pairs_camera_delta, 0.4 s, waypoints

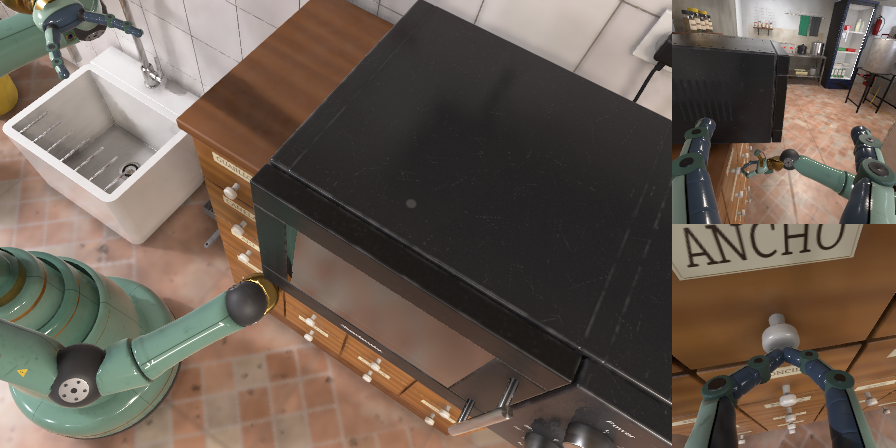R -41 56 869, 57 -39 73, 75 61 -26, 0, tips 0 -5 94, 0 3 96. L -272 -200 558, 75 64 -19, -65 63 -43, 83, tips 0 50 96, 0 -49 97. Camera 841, 8 -47 -88

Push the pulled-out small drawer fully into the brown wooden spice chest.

R: position x=-5 y=+5 z=-3 rotation rx=-0.5 ry=-0.1 rz=+0.0 thumb thumb_x=+0 thumb_y=-3 thumb_z=+2 index index_x=+0 index_y=+2 index_z=+2 | L: position x=+1 y=-1 z=+1 rotation rx=-0.1 ry=+0.0 rz=+0.0
